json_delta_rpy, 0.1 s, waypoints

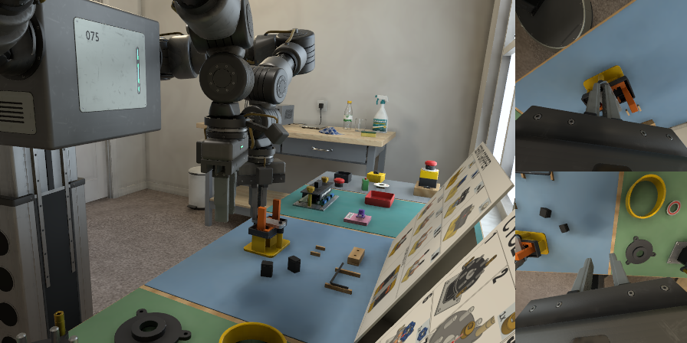R 439 -139 161, 0 0 -100, 11 -99 0, 30. L 422 100 77, 0 0 -100, 79 61 0, 6. Base. Camera 654 -676 361, -28 93 -23, 95 30 4

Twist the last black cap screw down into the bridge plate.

{"right": {"position": {"x": 1.1, "y": 0.0, "z": -0.6}, "rotation": {"roll": -0.1, "pitch": 0.0, "yaw": 0.0}}, "left": {"position": {"x": 0.6, "y": -0.4, "z": -6.0}, "rotation": {"roll": -0.1, "pitch": 0.0, "yaw": -31.6}, "grip": 0.00}, "base": {"forward": 0.6, "left": 0.0, "turn_left": -0.1}}
